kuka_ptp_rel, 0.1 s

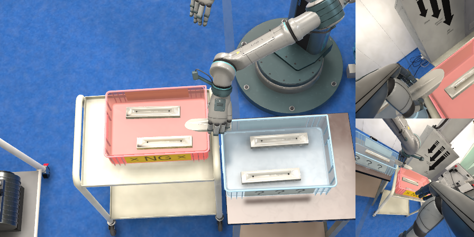R joints 154 46 57 123 85 70 -146, 452 -64 970, 0 0 -100, 95 31 0, 93, tips 15 -10 122, 21 103 119, 4 105 123, -13 105 119, -28 101 98. L joints 129 15 32 73 -62 -63 110, 711 188 849, 11 -7 -99, -74 -67 -3, 37, tips 15 -22 122, 21 -74 123, 4 -73 123, -12 -73 119, -28 -71 108. Torso joints 630. Camera 1177 700 2571, -21 -32 -92, -71 70 -8

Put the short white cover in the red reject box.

R: PTP_REL {A1 -0.09, A2 0.00, A3 -0.10, A4 0.16, A5 -0.17, A6 -0.18, A7 0.24}
L: PTP_REL {A1 -2.32, A2 -3.09, A3 1.45, A4 -4.01, A5 1.36, A6 -1.58, A7 0.13}
L: GRIP(22.0)
SET_torso({t1 1.5})
